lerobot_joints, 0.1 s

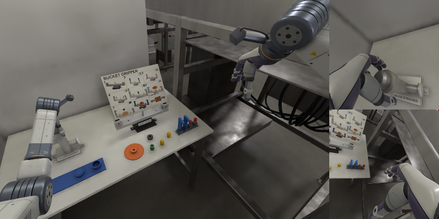R joints 89 46 -59 103 -114 98 -131, 580 -211 1290, 0 0 -100, 100 0 0, 96, tips 15 -12 123, 21 106 124, 4 106 125, -13 107 122, -28 104 102. L joints 42 26 7 61 -13 -82 48, 634 572 982, 0 0 -100, -36 -93 0, 78, tips 15 2 124, 24 -90 125, 7 -90 125, -10 -40 65, -21 -39 60. Torso joints 815. Base. Camera 134 6 1539, 78 5 -62, 6 -100 0
{"right_j1.pos": 89.4, "right_j2.pos": 45.5, "right_j3.pos": -59.0, "right_j4.pos": 103.5, "right_j5.pos": -114.2, "right_j6.pos": 97.6, "right_j7.pos": -130.8, "right_grip.pos": 100, "right_thumb_x.pos": 14.9, "right_thumb_y.pos": -12.0, "right_thumb_z.pos": 123.1, "right_index_x.pos": 21.1, "right_index_y.pos": 105.6, "right_index_z.pos": 124.2, "right_middle_x.pos": 3.9, "right_middle_y.pos": 106.3, "right_middle_z.pos": 125.3, "right_ring_x.pos": -12.5, "right_ring_y.pos": 106.7, "right_ring_z.pos": 121.6, "right_little_x.pos": -28.1, "right_little_y.pos": 104.4, "right_little_z.pos": 102.2, "left_j1.pos": 42.0, "left_j2.pos": 25.7, "left_j3.pos": 7.1, "left_j4.pos": 61.0, "left_j5.pos": -13.3, "left_j6.pos": -81.9, "left_j7.pos": 47.7, "left_grip.pos": 81, "left_thumb_x.pos": 14.8, "left_thumb_y.pos": 2.3, "left_thumb_z.pos": 123.7, "left_index_x.pos": 23.8, "left_index_y.pos": -90.0, "left_index_z.pos": 125.2, "left_middle_x.pos": 6.7, "left_middle_y.pos": -90.4, "left_middle_z.pos": 125.0, "left_ring_x.pos": -9.6, "left_ring_y.pos": -40.5, "left_ring_z.pos": 65.5, "left_little_x.pos": -21.3, "left_little_y.pos": -39.0, "left_little_z.pos": 59.5, "t1.pos": 814.7, "forward.pos": 0.0, "left.pos": 0.0, "turn_left.pos": 0.0}

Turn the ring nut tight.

{"right_j1.pos": 89.4, "right_j2.pos": 45.6, "right_j3.pos": -59.0, "right_j4.pos": 103.6, "right_j5.pos": -114.3, "right_j6.pos": 97.7, "right_j7.pos": -130.7, "right_grip.pos": 100, "right_thumb_x.pos": 14.9, "right_thumb_y.pos": -12.0, "right_thumb_z.pos": 123.1, "right_index_x.pos": 21.1, "right_index_y.pos": 105.6, "right_index_z.pos": 124.3, "right_middle_x.pos": 3.9, "right_middle_y.pos": 106.3, "right_middle_z.pos": 125.3, "right_ring_x.pos": -12.6, "right_ring_y.pos": 106.7, "right_ring_z.pos": 121.6, "right_little_x.pos": -28.2, "right_little_y.pos": 104.3, "right_little_z.pos": 102.2, "left_j1.pos": 42.0, "left_j2.pos": 25.6, "left_j3.pos": 7.1, "left_j4.pos": 61.1, "left_j5.pos": -13.5, "left_j6.pos": -82.4, "left_j7.pos": 47.8, "left_grip.pos": 76, "left_thumb_x.pos": 14.4, "left_thumb_y.pos": -2.5, "left_thumb_z.pos": 124.2, "left_index_x.pos": 23.8, "left_index_y.pos": -90.2, "left_index_z.pos": 125.2, "left_middle_x.pos": 6.7, "left_middle_y.pos": -90.5, "left_middle_z.pos": 125.0, "left_ring_x.pos": -9.7, "left_ring_y.pos": -40.5, "left_ring_z.pos": 65.6, "left_little_x.pos": -21.1, "left_little_y.pos": -39.0, "left_little_z.pos": 59.5, "t1.pos": 814.7, "forward.pos": 0.1, "left.pos": 0.0, "turn_left.pos": 0.0}
